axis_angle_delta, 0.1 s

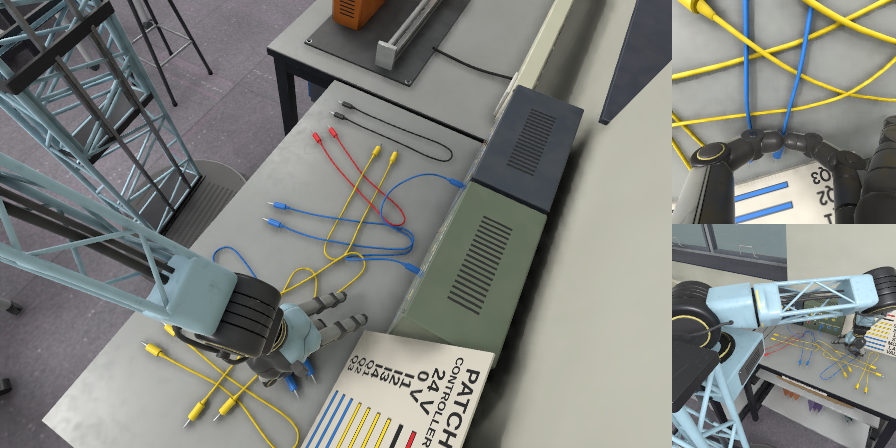R 736 -401 10, 22 4 -97, 45 88 14, 0, tips 0 -12 158, 30 125 157, 0 8 161, -30 125 157. Camera 811 -469 712, -15 44 -89, 93 37 3

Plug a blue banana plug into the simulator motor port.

position: 0.0 0.0 -0.1; rotation: 0.88 -0.46 -0.08 0.1; thumb: 0.0 0.4 0.0; index: 0.0 0.0 0.0; middle: 0.0 -0.5 0.0; ring: 0.0 0.1 0.0
